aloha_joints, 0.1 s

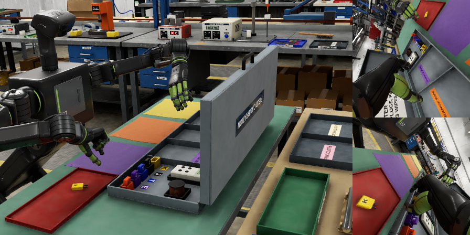R joints 85 76 -79 108 -40 71 90, 385 -230 100, 21 34 -92, -36 90 25, 20, tips 14 22 124, 15 71 125, 6 43 74, -10 41 66, -21 40 60. L joints 100 47 -79 97 106 -65 -46, 524 130 183, 41 1 -91, -2 100 1, 90, tips 15 6 124, 21 -99 126, 4 -100 126, -13 -100 122, -28 -100 105. Torso joints 294. Base. Camera 1185 -1250 679, -42 84 -34, 90 44 -5
[1.745, 0.822, -1.370, 1.684, 1.844, -1.137, -0.805, 0.94, 0.015, 0.006, 0.124, 0.021, -0.099, 0.126, 0.004, -0.100, 0.126, -0.013, -0.100, 0.122, -0.028, -0.100, 0.105, 1.482, 1.326, -1.379, 1.883, -0.700, 1.240, 1.568, 0.21, 0.014, 0.022, 0.124, 0.015, 0.071, 0.125, 0.006, 0.043, 0.074, -0.010, 0.041, 0.066, -0.021, 0.040, 0.060, 0.294, 0.000, 0.000, 0.000]

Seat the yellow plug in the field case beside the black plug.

[1.746, 0.821, -1.370, 1.684, 1.844, -1.137, -0.805, 0.94, 0.015, 0.005, 0.124, 0.021, -0.098, 0.126, 0.004, -0.100, 0.126, -0.013, -0.099, 0.122, -0.028, -0.100, 0.105, 1.439, 1.462, -1.361, 1.980, -0.681, 1.178, 1.391, 0.22, 0.014, 0.021, 0.124, 0.015, 0.072, 0.125, 0.006, 0.043, 0.074, -0.010, 0.040, 0.065, -0.021, 0.040, 0.060, 0.294, 0.000, 0.000, 0.000]
